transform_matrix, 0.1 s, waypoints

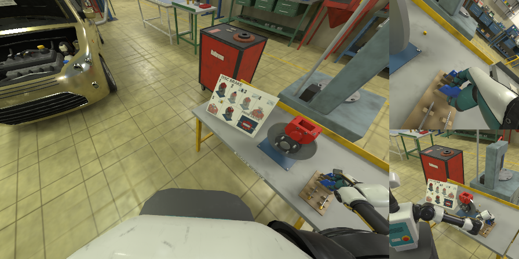R 268 -698 809, 2 4 -100, 67 -74 -1, 21, tips 15 29 124, 24 64 125, 6 65 126, -10 40 65, -21 39 60. Base. Camera 64 -3 1524, 59 4 -81, 5 -100 0
matrix: 0.743 0.669 0.019 0.268 0.669 -0.743 0.036 -0.698 0.039 -0.014 -0.999 0.809; gripper: 0.021; thumb: 0.015 0.029 0.124; index: 0.024 0.064 0.125; middle: 0.006 0.065 0.126; ring: -0.010 0.040 0.065; little: -0.021 0.039 0.060
base: 0.000 0.000 0.000

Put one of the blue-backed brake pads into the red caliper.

matrix: 0.750 0.661 0.004 0.267 0.661 -0.750 0.008 -0.697 0.008 -0.003 -1.000 0.808; index: 0.025 0.064 0.125; middle: 0.007 0.064 0.125
base: 0.000 0.001 -0.001
